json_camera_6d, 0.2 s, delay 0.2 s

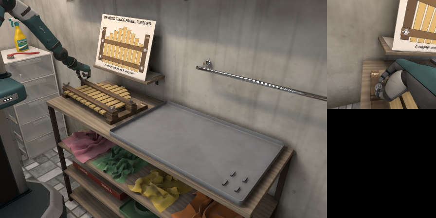R -491 -194 1600, -20 59 78, 96 -6 29, 9, tips 9 30 124, 16 64 126, 6 44 73. Base. Camera 650, 0 -89 -46
{"arm": {"position": [-0.491, -0.194, 1.600], "rotation": [-0.213, -0.807, 0.550, 0.956, -0.056, 0.288], "gripper": 0.009, "thumb": [0.009, 0.030, 0.124], "index": [0.016, 0.064, 0.126], "middle": [0.006, 0.044, 0.073]}, "base": [0.000, 0.000, 0.000]}

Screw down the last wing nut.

{"arm": {"position": [-0.490, -0.198, 1.597], "rotation": [-0.540, -0.617, 0.573, 0.839, -0.337, 0.428], "gripper": 0.016, "thumb": [0.015, 0.025, 0.124], "index": [0.015, 0.069, 0.126], "middle": [0.006, 0.044, 0.074]}, "base": [0.000, 0.000, 0.001]}
